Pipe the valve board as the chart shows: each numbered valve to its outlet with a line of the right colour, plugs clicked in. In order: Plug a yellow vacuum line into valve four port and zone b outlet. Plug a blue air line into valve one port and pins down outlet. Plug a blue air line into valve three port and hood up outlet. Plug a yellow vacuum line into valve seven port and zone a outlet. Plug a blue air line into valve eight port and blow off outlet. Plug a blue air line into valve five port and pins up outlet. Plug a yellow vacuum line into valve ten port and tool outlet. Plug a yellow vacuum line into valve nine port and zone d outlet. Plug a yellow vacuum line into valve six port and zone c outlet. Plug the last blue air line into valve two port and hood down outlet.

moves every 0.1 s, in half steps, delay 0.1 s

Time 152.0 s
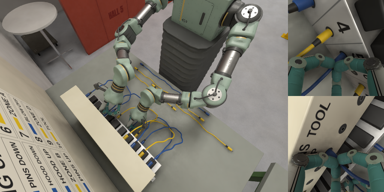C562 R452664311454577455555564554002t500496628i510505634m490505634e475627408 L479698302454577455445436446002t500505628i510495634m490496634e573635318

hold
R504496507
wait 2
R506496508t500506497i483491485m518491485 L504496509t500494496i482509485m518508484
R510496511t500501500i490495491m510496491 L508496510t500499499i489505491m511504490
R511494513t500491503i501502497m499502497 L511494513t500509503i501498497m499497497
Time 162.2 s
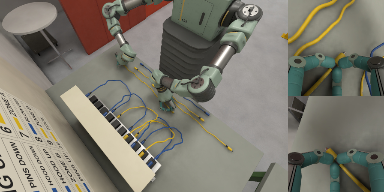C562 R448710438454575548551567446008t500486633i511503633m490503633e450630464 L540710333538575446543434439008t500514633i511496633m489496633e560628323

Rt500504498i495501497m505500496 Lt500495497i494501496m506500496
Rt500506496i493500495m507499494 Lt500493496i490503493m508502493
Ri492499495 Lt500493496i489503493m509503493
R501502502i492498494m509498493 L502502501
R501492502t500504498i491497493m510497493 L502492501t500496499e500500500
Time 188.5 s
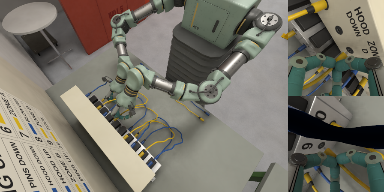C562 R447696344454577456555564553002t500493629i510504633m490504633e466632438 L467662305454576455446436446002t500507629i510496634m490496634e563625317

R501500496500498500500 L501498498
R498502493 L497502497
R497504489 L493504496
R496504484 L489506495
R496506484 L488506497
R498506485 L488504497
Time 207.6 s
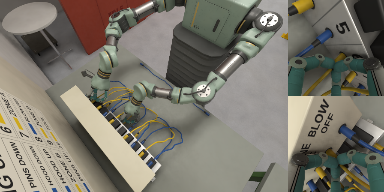C562 R434664330454577455555564554002t500495628i510505634m490505634e466622426 L470698311454577456445436446002t500504628i510494634m490495634e564636321

L507496504
R509494506
hold
hold
hold
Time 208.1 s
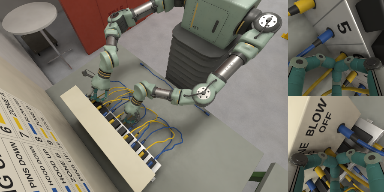C562 R434664330454577455555564554001t500494629i510503634m490503634e466622428 L470698311454577455445436446002t500505629i509495634m490496634e565637321

R509494505i482492485m518492485 L507496504t500494497i483509485m518508485
R511494507t500501500i489496491m511496491 L511496507t500499500i490505491m511504491
R514492510t500492503i501503497m499503497 L514494510t500509503i501498497m499498497
R517488513t500493503i501504498m499504498 L517490513t500507503i502498498m499497498
R520476518t500487503i507507499m493508499 L520478518t500513504i507493499m493493499
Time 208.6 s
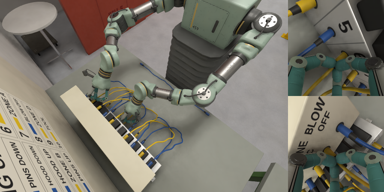C562 R435664331454577455555564554005t500490631i510504633m490504633e465622428 L471698311454577455445436446005t500510630i510496633m490496633e565637320

R523466523t500492501 L526468517498500501500t500508502i507494500m492493500
R527462545t500496500i505503500m496503500 L549458511489500510500t500504500i504497500
R534460573m499500500 L578454508480500522500m495496501
R544460607 L613448520469500531500
R552460630 L636442542465500538500
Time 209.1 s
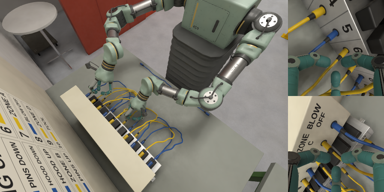C562 R440658339454576455555564554021t500481632i516510632m484510632e463619434 L479691314450571451449429451023t500518632i516490632m482489632e571637315

R559466638 L642438573463500540500
R559474629 L633442591465498536500m501501500e570582508
R544486592 L594458575476498527500m503502500e528542510
L550476544e490488497
Lm502502500e461438483
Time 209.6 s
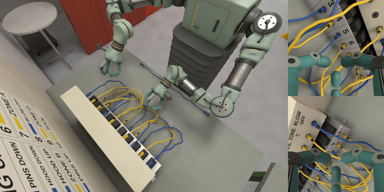C562 R450652363454576454554565553021t500481632i516510632m484509632e460615457 L503680327436546438467411468022t500518632i516490632m483489633e587650311

L504496501498500501500e447414480
R502498499 Le442404485
Le440400490
Le436396500
L504496501e433396509
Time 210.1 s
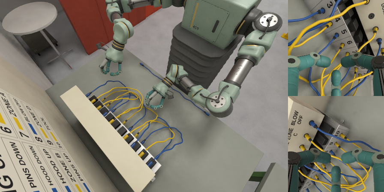C562 R450653364454577455555564554021t500481632i516510632m484509632e460615458 L504680328435543437469410470021t500518632i516490632m484491632e579636308

Rt500498500i501501500m498501500 L504498501t500502500i502499500m498499500e431392517
R519510524500508500500 L537496502501492498500e458432511
R543526557500516500500 L585494508503482497500e499492498
R563552583500530500500 L630502501511470489500e541538480
R574572588499540502500 L654514487524460481500e559534466
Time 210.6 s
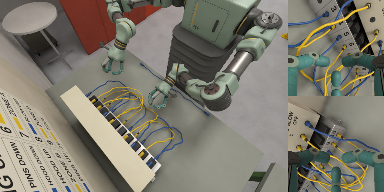C562 R453655369452577457557564551025t500479632i517510632m482510632e460615460 L510680328439544435470410467025t500520632i518489632m482490632e569620310

R576588587499550502500 L663522471533450476500e563510459
R579598583499556502500 L663528463540444475500e561486456
R576594580500560500500 L651526470536440481500e545474464
R573580575500560500500 L635522482531438485500
R568566570499560502500e505512421 L620518493523436490500
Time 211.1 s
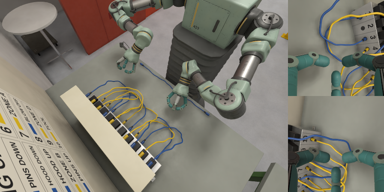C562 R467673386440576476571565528025t500479632i517511632m482510632e462624459 L542685323469566432474425439025t500520632i518489632m482490633e581622302

R567556566499560502500e500470392 L609516504518436494500
R567548561501562502500e501440366 L599516510513436497500
R567542561501566502500e508418345 L595516515509434498500
R569540568503574503500e524424339 L594516521506426500500
R574538573503582503500e535446354 L595518525502418499500
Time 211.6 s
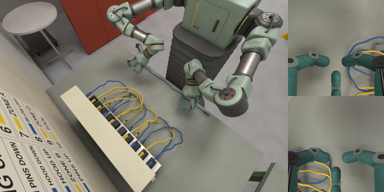C562 R480684400435576501576565497025t500479632i517511632m482510632e462620439 L563689324501574433502433426025t500520632i518489632m482490633e578615302

R578534581503588503500e540474382 L595516532501414498500e490504508
R580530581503588503500e533504422 L593514533499414498500e504512499
R574528573503582503500e524520455 L588512534499420498500e517516490
R564524563502570501500e513526481 L577510531498430499500e524512486
R548518546502554501500e505520495 L556506523500448500500
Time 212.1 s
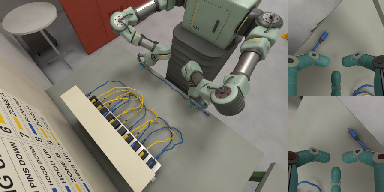C562 R495692416444574537562567458025t500479632i517511632m482510632e469615416 L582693330537574444541433438025t500520632i518489632m482490633e575615304

R533510532500536500500e504514501 L538504514500466500500
R520504518e499508504 L521502508500482500500
R510500509
hold
L501498502
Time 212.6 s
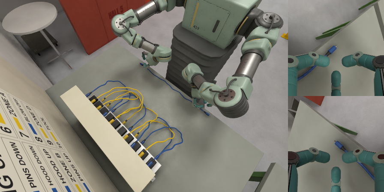C562 R500694421453574548552567447025t500479632i517511632m482510632e470617415 L589694333547574453553433448025t500520632i518489632m482490633e579617302

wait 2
R498504506 L504504499
R495514511 L508512494
R485532519500498500500 L517532484
R476550527500496500500 L525552476500502500500
R473562530 L528566474
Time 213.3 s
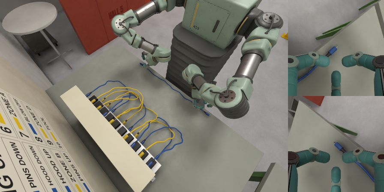C562 R500695422453574548552567447025t500479632i517511632m482510632e470619417 L589695332548574453553433448025t500520632i518489632m482490633e580618301

R478566529500496500500e494564561 L525568478500504500500e554566492
R486560521 L516560486
R492548514 L512548493
R496532507 L509532498
hold
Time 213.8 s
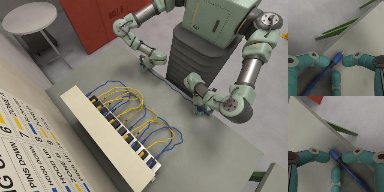C562 R495708427452574547553567448025t500479632i517511632m482510632e469630426 L594708327547574452552433447025t500520632i518489632m482490633e589630300

Rt500502500i499499500m501502501 Lt500498500i499500501m501498501
Rt500505501i497499501m503501502 Lt500495500i497501501m504498501
Rt500505500 Lm504498502
Rt500505500i496500501m504501501 Lt500496500i496500501m504498501
R501504504t500504500i495500501m505501501 Lt500496500i496500501m505498501
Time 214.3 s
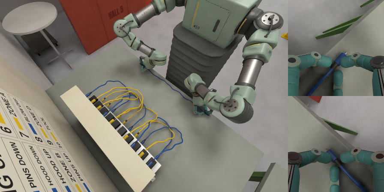C562 R495709427452575546553566448018t500484633i516507632m484506632e469631428 L594710328546575452552434447018t500516632i516493631m483495631e590631300

Rt500504500i495500500m505501501 Lt500496500i496500501m505498501
Rt500499500i495500500m505501501 Lt500501500i496500501
Ri495499500m503502501 Li496501500m505499501
Ri495499500m501503500 Li495501500m505499501
Ri495499500 Lm505499501
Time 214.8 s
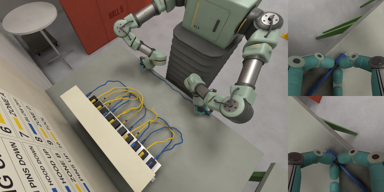C562 R495710427452575546553566448010t500486633i512504633m488503632e469632428 L594710327546575452552433447010t500515632i511495632m488497632e590631300

Ri497501500 Lt500499500i498498500m502497500
Rt500503499i496501498m504501499 Lt500496498i495500497m505499497
Rt500505497i493499495m508499496 Lt500494496i492502494m508500494
Rt500507496i490498493m510497494 Li491503494m509501494
hold
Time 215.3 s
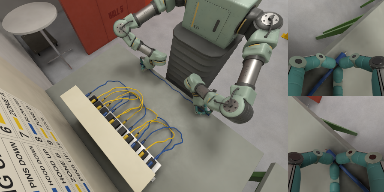C562 R495710427452575546554566448008t500486632i510503633m489503632e469632428 L594710327546575452552433447008t500514631i510496632m489498632e590631300

R499494502 L502496501t500496499
R502484501t500503499 L502482501t500497500m510501494
R503462497t500502500 L499462502i491503493
R505442495i489497491m511497493 L494440507t500496499i490504493
R508430492t500501500i491497493m510497494e492444475 L493430511m511503494
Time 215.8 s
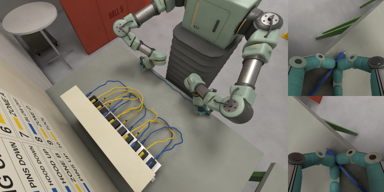C562 R495709427452574546553567448005t500490629i510503633m489503632e469630427 L594709327547574452552433447006t500511630i510496633m489497632e589629300

R512434495t500502500i490497493 L493432511
R509452496 L495450509i490504493e486462496
R507472498i489497493m511497494 L498470506t500498500i489504493m511503493
Rt500502500
hold
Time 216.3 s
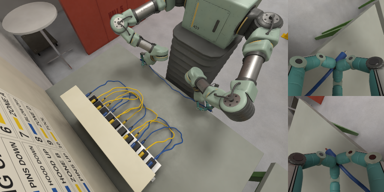C562 R496697426452574546553567448004t500492629i510503633m489503632e468621422 L592697329547574452552433447003t500508629i510497633m490498633e585620299

Rm511496493 Lt500498500
Rt500502499i488496492 Lm512503492
R501496498500498500500 L500496500
R499490489500494500500 L495494495500506500500
R497478474500486500500 L485488486500514500500
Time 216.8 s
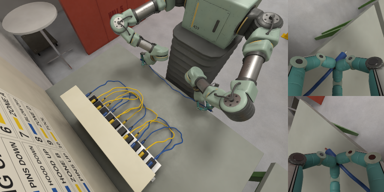C562 R496697425452574547553567448003t500492629i510503633m490503633e468620422 L592697329547574452552433447003t500508629i510496633m490497633e584619299

R494462451500472500500 L470478471502528501500
R490444427500460500500 L456468455502542501500
R484426403499446498500e511440459 L439460440501556502500e530468479
R480414387499438498500e506434470 L430454430501566502500e548472474
R477408378499432498500e502438486 L424450426501570502500e569480467
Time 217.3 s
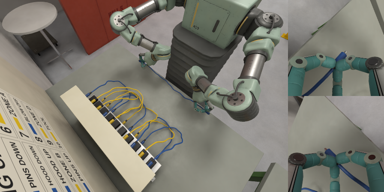C562 R494690415444575537563567459003t500492629i510502633m490503633e469613415 L586693322536575445540434437003t500508629i510496633m490497633e586615298

R474406373498428499500e499442498 L420446427502572501500e585496467
R474406373498428499500e494444509 L420448427502572501500e609512463
R474404373498428499500e491446518 L420448427500574500500e627536467
R474404371500428500500e486466527 L424450428499574502500e633544475
R478408366500428500500 L422450434499574502500e618534484
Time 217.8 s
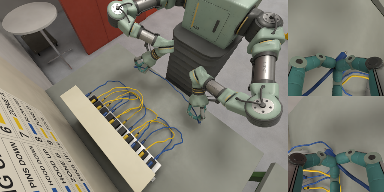C562 R489672389435576506576565492003t500492629i510502633m490503633e469600414 L569684307506577436506436424003t500508629i510496633m490497633e602614291

R483420363500428500500 L421454448499572502500
R489432361500430500500 L414462467499572502500
R497444356500432500500 L410472495499570502500
R506456353500436500500 L410486519499566502500
R514468346498440499500 L408496535499562502500
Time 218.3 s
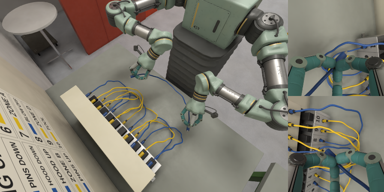C562 R486656360440577476571564529003t500492629i510502633m490503633e467605418 L552676297476577441470436429003t500508629i510496633m490497633e620618289

R513478342498446499500 L404510533499554502500
R503488341498456499500 L396526510499544502500
R487498347498468501500e559574435 L390540477500532500500
R471508360498480501500e561560435 L388552445502520501500
R460516378 L396558425
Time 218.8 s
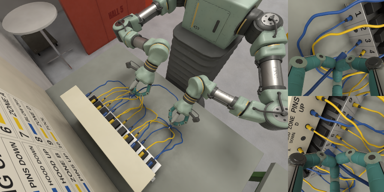C562 R487652328452577458557564552003t500492629i510502633m490503633e475621408 L532678300457576452448436444003t500508629i510496633m490497633e615622290

R457522397 L415560422
R456528416 L435556425499502502500
R457534427 L453552429
R461536438 L465548437
R468532450 L477540448
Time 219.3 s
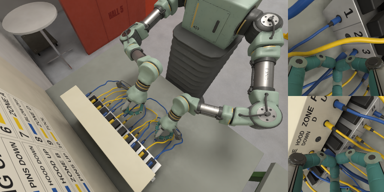C562 R479656306454577456555564554003t500492629i510502633m490503633e484626398 L515690285454577455445436447003t500508629i510496633m490497633e607626293

R478524465 L485528465
R489514480 L493514481
hold
hold
hold
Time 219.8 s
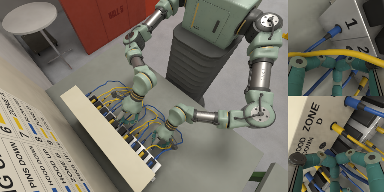C562 R474661298454577455555564554003t500492629i510502633m490503633e488626394 L512696277454577455445436447003t500508629i510496633m490497633e605628294

hold
L501498502
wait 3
R499500502 L498496501
R494502498 L492498500
R491504494 L486500498
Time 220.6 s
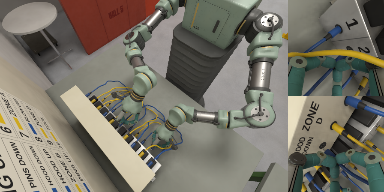C562 R474661298454576455555565554003t500492629i510502633m490503633e488626394 L512696277454577455445436447003t500508629i510496633m490497633e605629294

R490506491 L484504498
R492506490 L484504500
R494506490 L488506499
R496504491 L488504499
R496504493 L490504499
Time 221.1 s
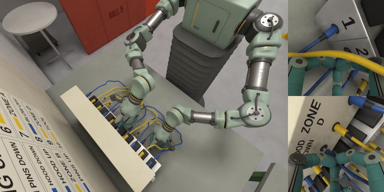C562 R472663296454577455555564554003t500492629i510502633m490503633e490626392 L509698276454577455445436447003t500508629i510496633m490497633e603629295

R498500493 L492502498
R498500493 L495498497
R496496493 L498498493
R494496492 L496496493
L498498493
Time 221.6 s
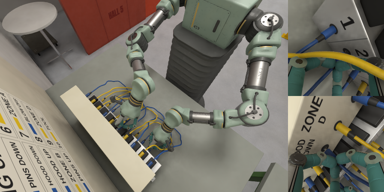C562 R472664294454577455555564554003t500493628i510503633m490504633e491626391 L508698275454576455445436447003t500507629i510496633m490497633e601630295

Rt500501501
hold
Rm512495492
hold
Rt500501500
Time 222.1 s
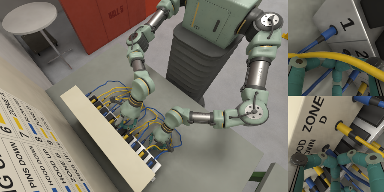C562 R472664294454577455555564554003t500494628i510505633m490505634e492625390 L508698275454577455445436447003t500507629i510496633m490497633e601630296

R496496499t500504498i484491487m516492487 L495496497t500495498i484507488m516507488
R501498504t500506497i481489485m519490484 L491494494t500493496i481509485m519508485
R506496510t500506496i480489484m519490483 L486492490i481509484m519509484
R509494515 L483490485i481510484
R511490520m520490483 L484490483t500494497m520509484
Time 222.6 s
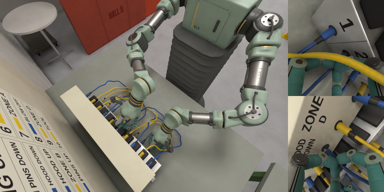C562 R472664294454576455554565553001t500495628i510504634m490504634e492626390 L507698274454577455445436446002t500505628i510495633m490496634e600630296

R508486523 L484488483
R505488520 L489492489i480511484
Rt500507496 L497492497
R500496506i480491483 L501494502m520511483
L507496506t500494496i480512483
